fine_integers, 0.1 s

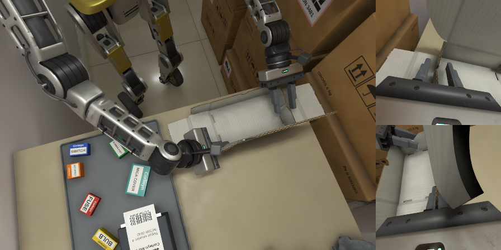R 601 -95 36, 34 72 -61, 91 -42 0, 2. L 637 121 43, 78 -37 -51, -42 -91 0, 40. Base. Camera 607 -250 642, -20 19 -96, 67 74 1
60101,-9496,3619,-20770,-13249,-10214,247,63695,12147,4334,24918,-5461,14263,3963,0,0,0

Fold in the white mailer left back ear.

59973,-9442,3033,-20809,-13233,-10096,0,63777,12084,4237,24921,-5453,14289,1963,-7,-5,-2
